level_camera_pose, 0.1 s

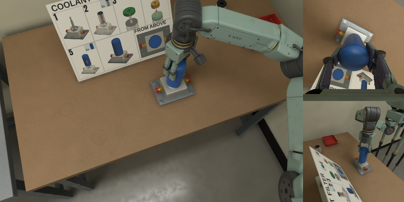R 94 723 431, 0 100 0, -70 0 -71, 58. Base. Camera 883, 1 92 39, 100 -1 0
R524681358500600500430500429058 B500500500

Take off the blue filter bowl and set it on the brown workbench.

R524673358500600500430500429049
